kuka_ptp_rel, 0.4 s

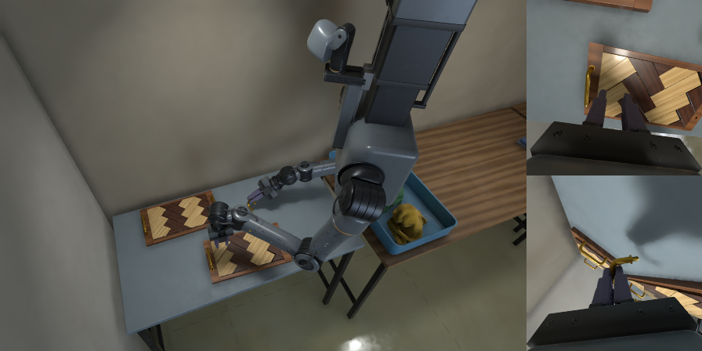R joints -28 2 -12 108 -11 -25 -57, 408 -90 78, 76 36 -55, -65 38 -65, 9. L joints 11 2 -17 93 23 -103 112, 480 176 106, 1 0 -100, -89 -46 -1, 29. Torso joints 511. Camera 245 831 1305, 8 -66 -75, -99 -16 4

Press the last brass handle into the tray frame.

R: PTP_REL {A1 -0.88, A2 3.06, A3 -3.05, A4 -4.20, A5 1.78, A6 16.18, A7 -10.32}
R: GRIP(5.9)
L: PTP_REL {A1 -4.40, A2 2.26, A3 -8.50, A4 7.30, A5 2.34, A6 -1.77, A7 6.60}
L: GRIP(24.0)
